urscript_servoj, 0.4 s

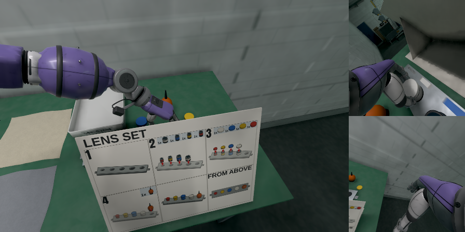R joints 21 128 31 114 114 -69 41, 411 -258 494, 0 0 -100, 100 0 0, 96, tips 15 -12 123, 21 106 124, 4 106 125, -13 107 122. L joints 110 48 -118 97 119 -33 -55, 459 126 72, 0 0 -100, -14 99 0, 47, tips 15 -14 124, 24 -76 125, 6 -75 126, -10 -44 55. Torso joints 475. Base. Head 12 50. Camera 139 16 540, 63 13 -77, 21 -98 0
servoj([0.3674, 2.2313, 0.5442, 1.9827, 1.9899, -1.2024, 0.7080]) # right
rq_move(0) # right
set_thumb([0.015, -0.012, 0.123]) # right
set_index([0.021, 0.106, 0.124]) # right
set_middle([0.004, 0.106, 0.125]) # right
set_ring([-0.013, 0.107, 0.122]) # right
servoj([1.9131, 0.8392, -2.0672, 1.7015, 2.0845, -0.5787, -0.9649]) # left
rq_move(131) # left
set_thumb([0.015, -0.014, 0.124]) # left
set_index([0.024, -0.076, 0.125]) # left
set_middle([0.006, -0.075, 0.126]) # left
set_ring([-0.010, -0.044, 0.055]) # left
set_torso([0.475])
set_base([0.000, 0.000, 0.0000])
set_head([0.2091, 0.8736])

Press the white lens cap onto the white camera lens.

servoj([1.8933, 0.8321, -2.0625, 1.6883, 2.0824, -0.5712, -0.9750]) # left
rq_move(171) # left
set_thumb([0.019, -0.055, 0.111]) # left
set_index([0.021, -0.055, 0.119]) # left
set_middle([0.006, -0.055, 0.119]) # left
set_ring([-0.010, -0.044, 0.056]) # left
